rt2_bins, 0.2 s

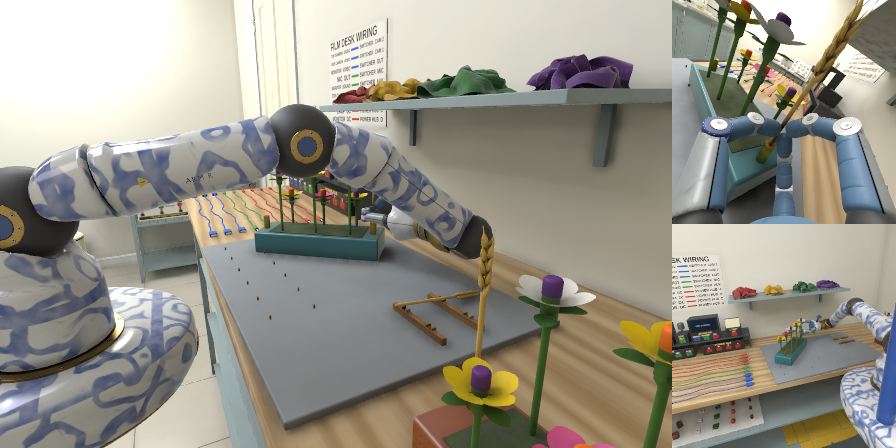R 623 174 119, -17 99 0, 99 17 -1, 6, tips 0 -13 132, 9 6 132, -8 5 132. Base. Camera 222 -549 323, 38 88 -28, 92 -40 -3

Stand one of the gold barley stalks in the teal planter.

0 128 128 128 128 128 128 223 128 127 128 129 128 128 127 129 128 128 128 128
